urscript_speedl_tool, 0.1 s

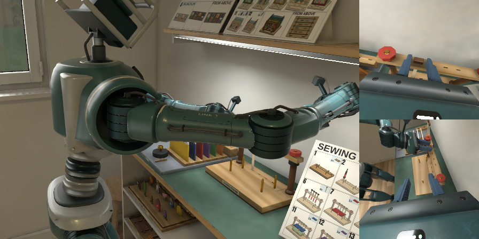R 346 315 971, -37 60 71, 88 -1 47, 47. L 292 429 1221, 78 45 42, 47 0 -88, 37. Base. Camera 615, 1 30 95, 100 -2 0

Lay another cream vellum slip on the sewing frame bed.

speedl(in_tool([0.000, 0.000, 0.000, 0.00, 0.00, 0.00]), a=5) # right
rq_move(146) # right
speedl(in_tool([0.036, -0.001, -0.018, 0.00, 0.00, 0.00]), a=5) # left
rq_move(170) # left
set_base([0.000, 0.000, 0.00])
